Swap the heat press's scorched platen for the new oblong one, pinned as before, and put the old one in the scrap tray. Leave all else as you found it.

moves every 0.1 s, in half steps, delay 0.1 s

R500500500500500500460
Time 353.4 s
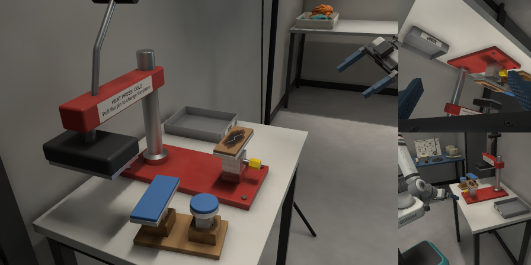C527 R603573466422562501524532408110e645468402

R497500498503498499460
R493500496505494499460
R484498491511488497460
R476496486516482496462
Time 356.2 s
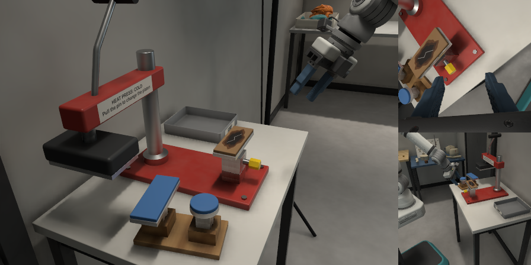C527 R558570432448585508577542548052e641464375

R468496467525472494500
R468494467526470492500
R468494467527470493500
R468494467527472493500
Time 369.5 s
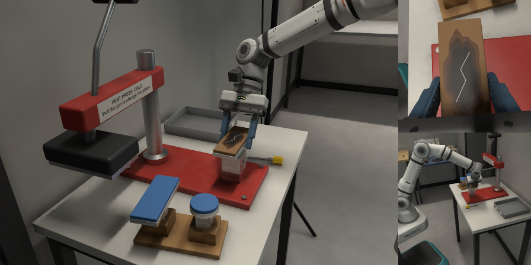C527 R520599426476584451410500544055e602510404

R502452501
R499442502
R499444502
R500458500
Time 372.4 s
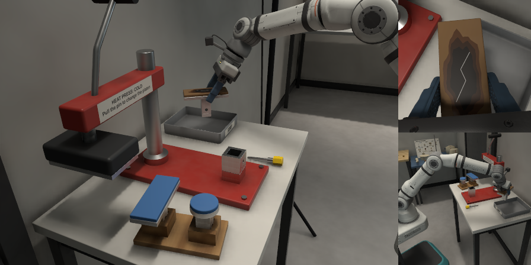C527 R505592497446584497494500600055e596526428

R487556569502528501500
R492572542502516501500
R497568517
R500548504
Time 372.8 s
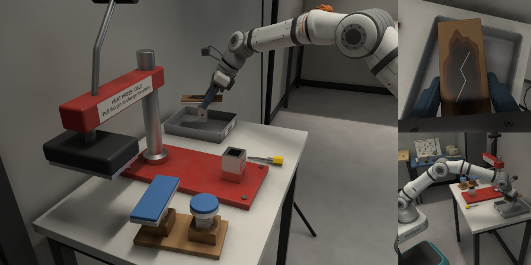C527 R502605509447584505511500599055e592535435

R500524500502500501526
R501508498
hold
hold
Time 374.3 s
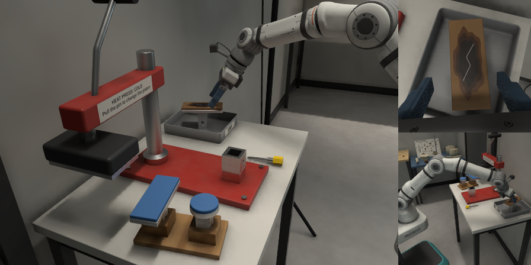C527 R509599505446584504507500600081e597529432

R477492389497462505500
R475496388497460505500
R474498390495460504500
R475500393495460504500
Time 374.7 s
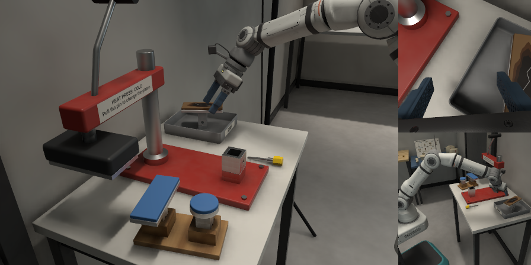C527 R505596483444582488481501598081e597523424

R476500391495460504500
R474496390497460505500
R473496392497460505500
R472498393495460504500
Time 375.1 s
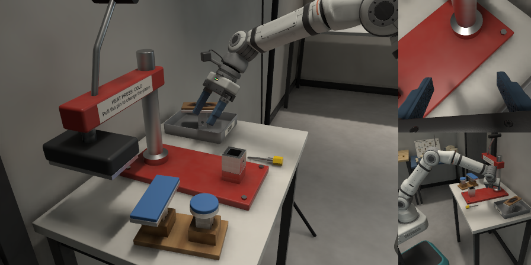C527 R500596461448580471454503589081e595520419

R472498393495460504500
R470498397495460504500
R468498396497462505500
R466498396497462505500
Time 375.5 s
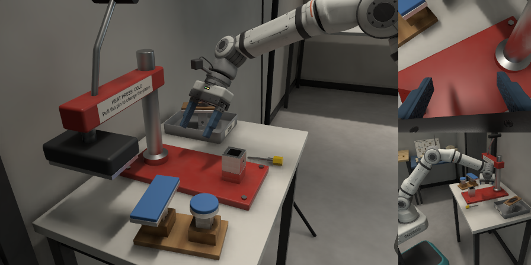C527 R494596440456578455431503573081e590520413

R466498396495460504500
R465496398495460504500
R463498402495462504500
R464496407497464505500
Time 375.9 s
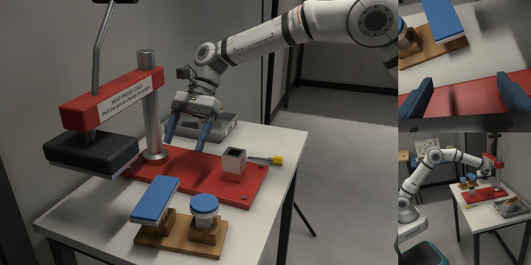C527 R487596419468575443414502551081e583524408

R467498418498468503500
R475500439498476503500
R485500461496484502500
R495498485
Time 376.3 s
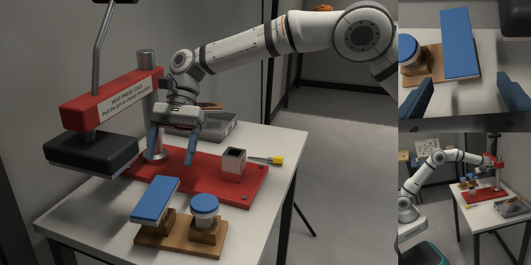C527 R480595401480574435404500530081e574529404

R499498495500498500500
hold
hold
R499500502
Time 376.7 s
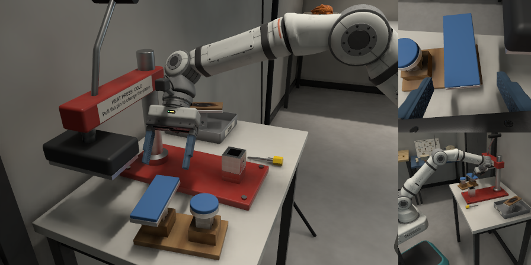C527 R480595400481573435404500528081e574530403

R499504497500500500490
R500508493
R499518481
R498530468500498500500
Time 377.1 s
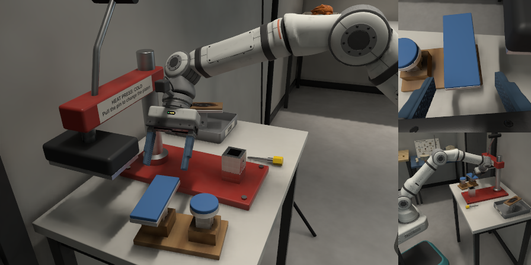C527 R480596400481573435404500528072e574530403

R496540459
R493542457
R493532464
R495522474
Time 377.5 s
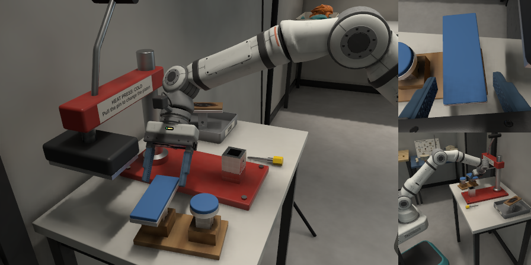C527 R479603392482573434404500527071e572530400

R496512486
hold
hold
R500500500500500500460
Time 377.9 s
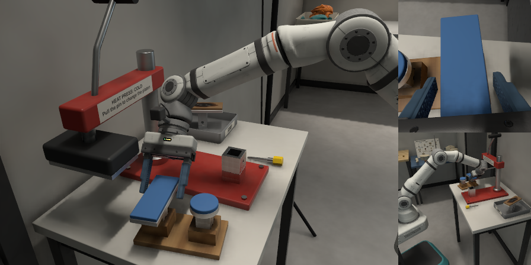C527 R478606389482573435404500527071e571531399

R500500500500500500460
R500500500500500500460
R500498500500500500460
R500498500500500500460
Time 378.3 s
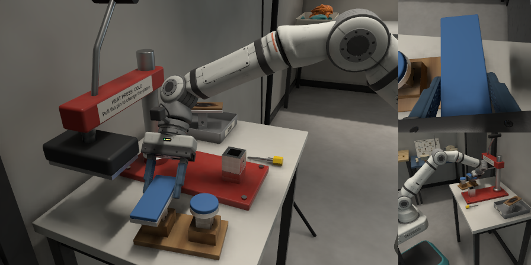C527 R478606389482573435404500527056e571531399

R500498500499500502490
R500498500499500502490
R500490500500500500490
R500482500
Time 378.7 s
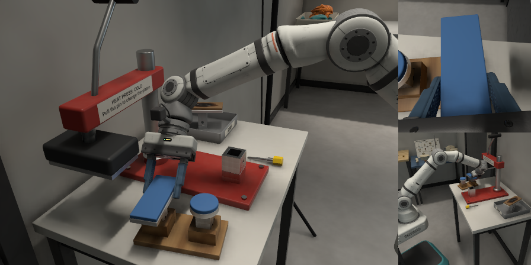C527 R478606389482573435404500527055e571531399

R500464500
R502454501
R502456501
R502468501
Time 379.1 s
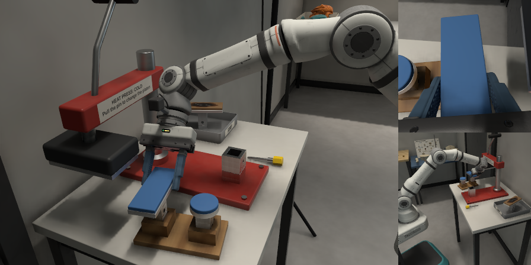C527 R478599389482574435404500527055e573529398

R502484501497500501500
hold
hold
hold
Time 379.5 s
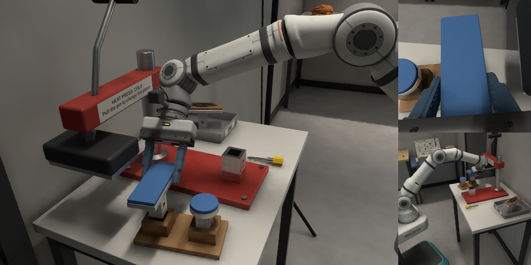C527 R478597389482573434404500527055e573529398

R503486502
R508472507499502502500
R521452519499506502500
R536442533500508500500
R556448551498508499500
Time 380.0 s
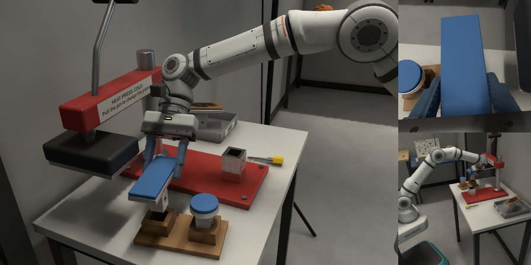C527 R479593390480573435404499528055e576526398

R571464565498508499500
R578476573498508499500
R579478574500508500500
R580480572500508500500
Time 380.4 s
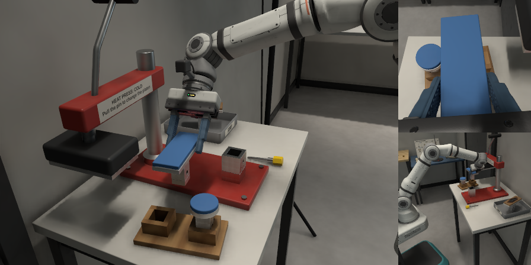C527 R492585402477573436406500534055e587518401

R580482572500508500500
R580484572500508500500
R578490573500508500500
R575498569500508500500
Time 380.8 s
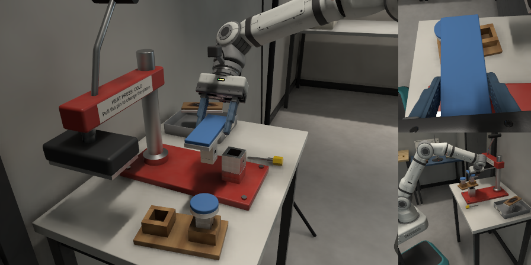C527 R508582417473574438408500540055e598512404

R567506560498506499500
R546512541498504499500
R524514523
R509510508499502502500
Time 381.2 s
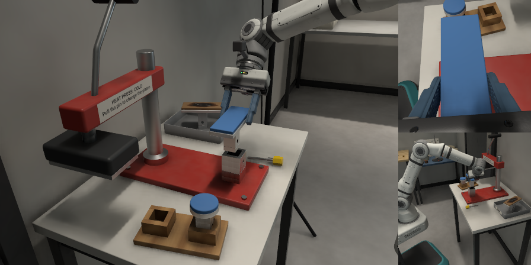C527 R521583429470574439410500544055e605510407

R503502502
hold
hold
hold
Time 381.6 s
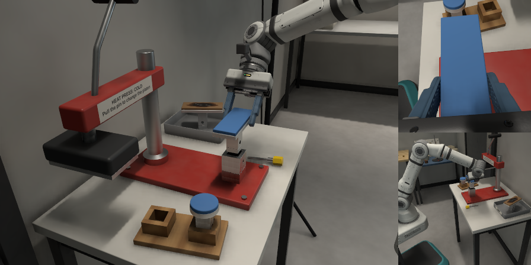C527 R522585430470574439410500545055e605510408

R502504501
R502510501
R502520501
R500528500
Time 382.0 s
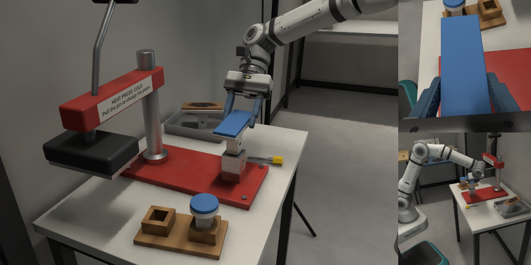C527 R522586430470573439410500544055e605510408

R502542501
R502548501
R502540501
R502526501
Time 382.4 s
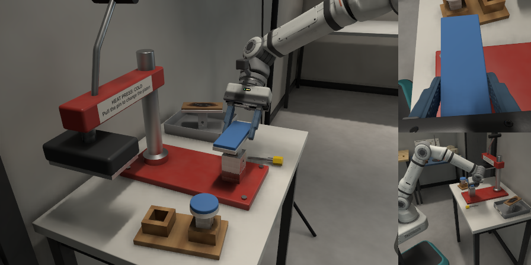C527 R522595430469573439410500544055e603512410

R502512501
hold
hold
R500502500500500500522
hold
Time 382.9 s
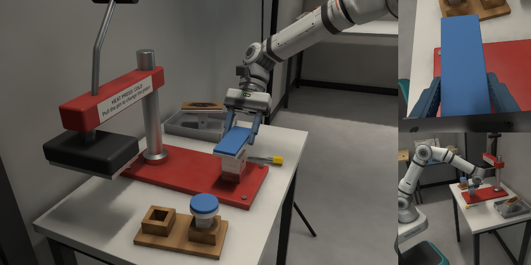C527 R522598430469573439410500544055e602512411

hold
hold
hold
hold
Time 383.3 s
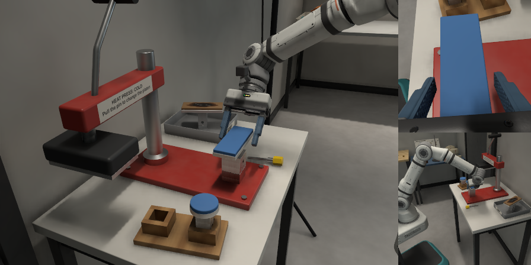C527 R522598430469573439410500544077e602513411

R503494506
R508486514
R515470530
R526452547501504498500
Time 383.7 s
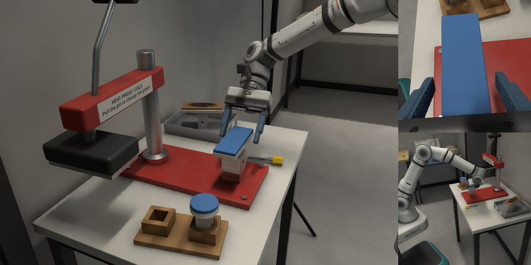C527 R524595433469573439410500545077e603512411

R538448550502512497500
R549460538501526494500
R552478519501536494500
R547490507502540492500
